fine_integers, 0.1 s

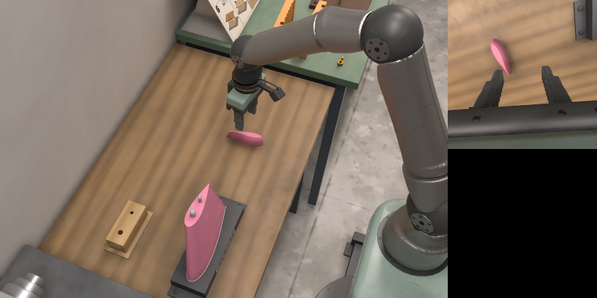R 509 -156 948, 0 1 -100, 17 98 0, 52. Base. Camera 221 639 1985, 24 -53 -81, -92 -38 -2
50851,-15582,94769,-2736,-31257,-82,5165,0,0,0

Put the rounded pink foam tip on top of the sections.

51243,-18098,92412,-619,-31409,-95,5165,1,1,0
